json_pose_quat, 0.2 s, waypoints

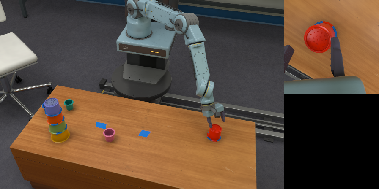R 571 515 487, 32 32 -89, 71 -71 0, 72. Base. Camera 1643 444 1582, -73 -19 -66, -26 97 0
{"arm": {"position": [0.571, 0.515, 0.487], "rotation": [0.091, -0.898, -0.371, -0.217], "gripper": 0.072}, "base": [0.000, 0.000, 0.000]}

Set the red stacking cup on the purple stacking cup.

{"arm": {"position": [0.567, 0.511, 0.467], "rotation": [0.088, -0.898, -0.372, -0.218]}}
